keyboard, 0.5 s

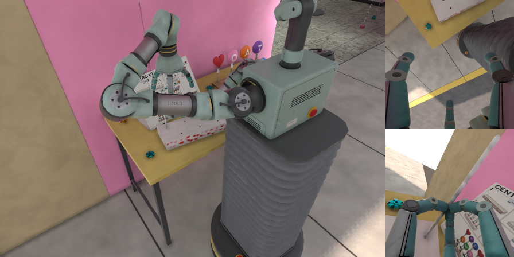R -187 829 1074, -99 -1 -17, -17 -1 99, 4, tips 0 -13 132, 7 5 133, -7 4 133. L -95 519 790, 0 100 0, 84 0 54, 142, tips 0 82 147, 71 -41 147, -71 -41 147. Base. Camera 988, -3 66 75, 100 4 0

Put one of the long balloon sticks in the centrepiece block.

R> d1 f11 s1 x4
